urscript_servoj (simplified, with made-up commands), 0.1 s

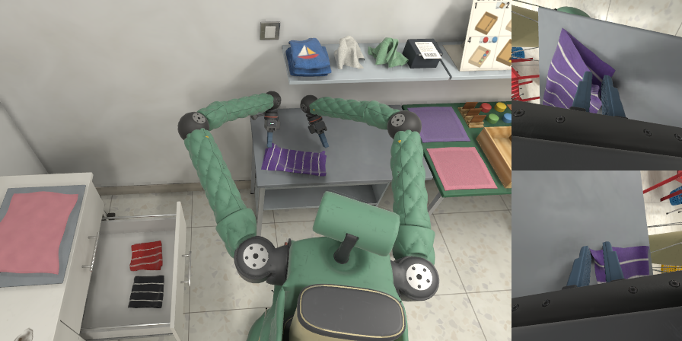R joints 108 3 -132 68 -51 105 120, 818 -14 772, -49 -48 -73, -77 -16 62, 19. L joints 105 35 -123 81 132 -98 -44, 787 253 764, -63 -5 -78, 77 15 -62, 15. Torso joints 456. Base. Camera -419 222 2120, 61 5 -79, 12 -99 3
right: servoj([1.8862, 0.0468, -2.3052, 1.1937, -0.8854, 1.8284, 2.0906])
right: rq_move(211)
left: servoj([1.8352, 0.6181, -2.1399, 1.4173, 2.3083, -1.7101, -0.7702])
left: rq_move(219)
set_torso([0.456])
set_base([0.000, 0.000, 0.0000])

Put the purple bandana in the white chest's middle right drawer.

right: servoj([1.9065, 0.0763, -2.2878, 1.2204, -0.8749, 1.7842, 2.1223])
left: servoj([1.8545, 0.6324, -2.1299, 1.4424, 2.2845, -1.6762, -0.7523])
left: rq_move(212)
set_base([0.000, 0.000, -0.0001])
